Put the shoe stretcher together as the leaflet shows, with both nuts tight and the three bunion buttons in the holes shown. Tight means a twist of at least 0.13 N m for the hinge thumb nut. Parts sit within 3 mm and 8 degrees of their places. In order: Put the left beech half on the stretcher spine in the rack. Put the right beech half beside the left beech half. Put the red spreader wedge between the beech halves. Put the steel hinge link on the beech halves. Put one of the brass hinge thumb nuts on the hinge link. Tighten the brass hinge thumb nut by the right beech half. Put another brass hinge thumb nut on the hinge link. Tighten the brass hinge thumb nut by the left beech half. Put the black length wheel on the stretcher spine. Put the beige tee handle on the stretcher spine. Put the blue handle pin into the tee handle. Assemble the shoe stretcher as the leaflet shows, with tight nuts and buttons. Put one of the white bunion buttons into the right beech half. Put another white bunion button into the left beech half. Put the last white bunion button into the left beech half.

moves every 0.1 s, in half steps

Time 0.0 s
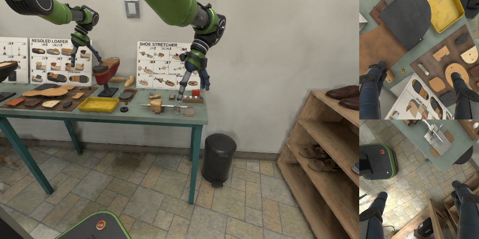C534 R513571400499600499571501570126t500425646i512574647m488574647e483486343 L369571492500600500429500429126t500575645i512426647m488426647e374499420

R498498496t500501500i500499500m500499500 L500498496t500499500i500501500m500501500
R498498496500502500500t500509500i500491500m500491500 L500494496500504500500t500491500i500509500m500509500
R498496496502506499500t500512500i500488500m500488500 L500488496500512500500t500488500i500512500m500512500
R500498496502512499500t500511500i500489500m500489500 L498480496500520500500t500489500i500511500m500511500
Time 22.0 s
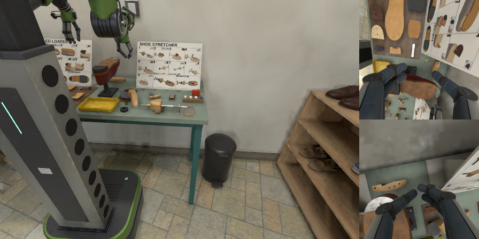C534 R414571534509597523599494485003t500488646i512505647m488511647e432517432 L352545510500600500501500600050t500534645i512467647m488467647e321518417

R503498492t500494500i500512500m500506500
R505496482500498500500t500484500i500520500m500515500
R510494469500494500500t500480500i500521500m500519500
R516492453500490500500i500518500m500515500
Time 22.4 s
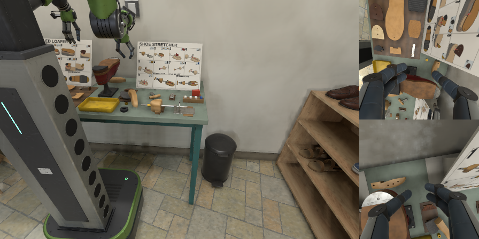C534 R416570530509597524599494487033t500474646i512522647m488524647e432517429 L352544510500600500501500600050t500534645i512467647m488467647e321518417

R520490442500486500500
R523490430500482500500
R524492427499478498500
R521498435502470495500
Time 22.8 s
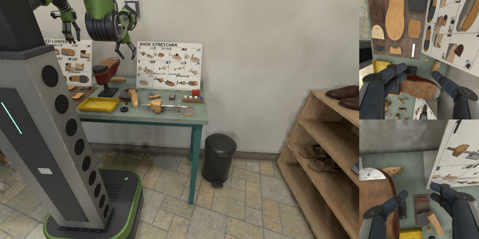C534 R419569518506597525600494499044t500469646i512530647m488530647e433518419 L352544509500600500501500600050t500534645i512467647m488467647e321518417

R516502449503462492500
R510508460504458489500
R509510467503456488500
R507512472506456489500
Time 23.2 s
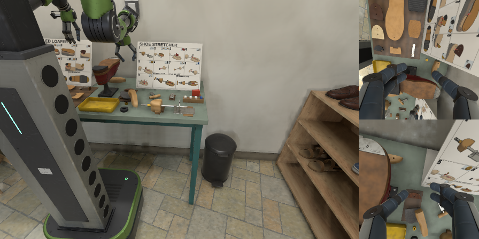C534 R422570511506596529596487524044t500469646i512530647m488530647e433518414 L352544510500600500501500600050t500534645i512467647m488467647e321518417

R508514474506456489500
R510514473504458489500
R510512473504458489500
R509510472504458489500
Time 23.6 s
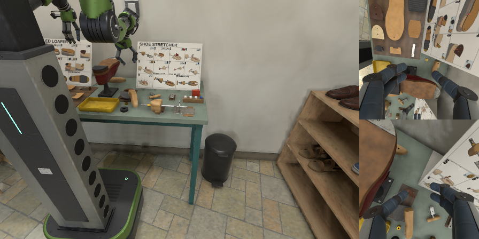C534 R423573507503594533585480548044t500469646i512530647m488530647e432518411 L352544509500600500501500600050t500534645i512467647m488467647e321518417

R508508470504456489500
R507508468504456489500
R510508469504456489500
R510508469504458489500
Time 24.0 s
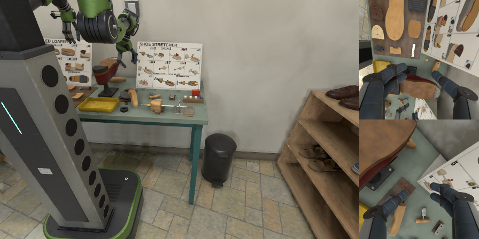C534 R425575502500593537567473569044t500469646i512530647m488530647e432518408 L352544509500600500501500600050t500534645i512467647m488467647e321518417

R510508469504458489500
R507510468506458489500
R508510470506456489500
R508508470503456488500
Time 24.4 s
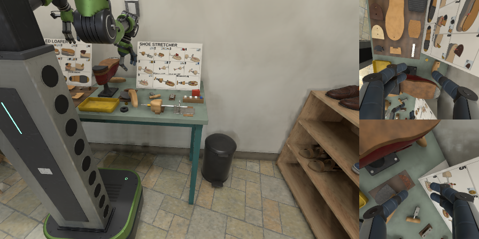C534 R427577496496592539545467583044t500469646i512530647m488530647e432518404 L352544509500600500501500600050t500534645i512467647m488467647e321518417

R509508472501456488500
R509508472502458490500
R510510469502458490500
R510510469502456490500
